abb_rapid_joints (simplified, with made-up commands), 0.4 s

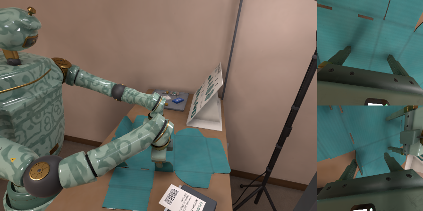R joints 87 15 -62 60 117 -100 69, 645 -43 80, -1 47 -88, -2 88 47, 79. L joints 78 12 -58 69 102 -129 2, 609 99 15, 0 1 -100, 100 1 0, 108. Torso joints 205. Base. Camera 694 -552 565, -10 88 -47, 99 11 0
T_ROB_R: MoveAbsJ [87.4,15.0,-62.3,59.9,116.7,-100.2,68.7], v10, fine, tool0;
T_ROB_R: g_MoveTo 78.5;
T_ROB_L: MoveAbsJ [77.9,12.4,-57.9,69.3,101.8,-128.6,2.1], v10, fine, tool0;
T_ROB_L: g_MoveTo 107.8;
Set_torso [204.8];
Set_base [0.0,0.0,0.0];

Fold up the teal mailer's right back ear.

T_ROB_R: MoveAbsJ [85.9,10.1,-63.1,55.7,112.8,-96.6,66.9], v150, fine, tool0;
T_ROB_R: g_MoveTo 38.6;
T_ROB_L: MoveAbsJ [76.7,12.0,-57.8,68.8,99.5,-126.8,0.3], v20, fine, tool0;
T_ROB_L: g_MoveTo 108.4;
Set_torso [203.9];
Set_base [0.1,0.0,0.0];
